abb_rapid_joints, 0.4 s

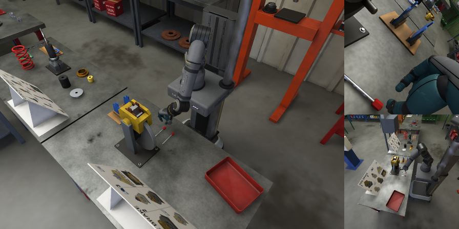R joints -44 28 -18 131 -35 46 146, 342 27 70, 0 0 -100, 0 -100 0, 7, tips 13 26 103, 13 54 104, 5 36 60. Torso joints 530. Base. Camera 904 569 987, -51 -44 -74, -65 76 0
MoveAbsJ [-43.9,27.6,-18.4,130.5,-34.6,46.3,145.8], vmax, fine, tool0;
g_MoveTo 6.9;
Set_thumb [13.4,25.9,102.9];
Set_index [13.4,54.4,103.9];
Set_middle [5.2,36.2,59.6];
Set_torso [529.9];
Set_base [0.0,0.0,0.0];

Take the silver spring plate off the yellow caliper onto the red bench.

MoveAbsJ [-43.6,9.1,-20.1,127.6,-33.9,64.9,134.5], vmax, fine, tool0;
g_MoveTo 18.0;
Set_thumb [13.0,18.2,104.7];
Set_index [12.9,60.0,105.1];
Set_middle [5.0,36.3,62.4];
